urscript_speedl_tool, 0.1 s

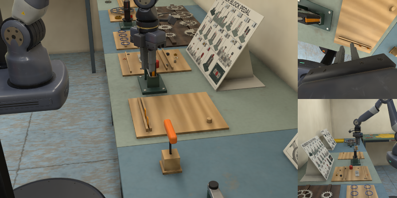R -10 457 1069, 0 100 0, 70 0 -71, 20. Base. Camera 1456, -1 47 88, 100 2 0

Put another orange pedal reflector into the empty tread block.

speedl(in_tool([-0.063, 0.057, 0.033, 0.01, 0.01, 0.66]), a=5)
rq_move(208)
set_base([0.000, 0.000, 0.00])
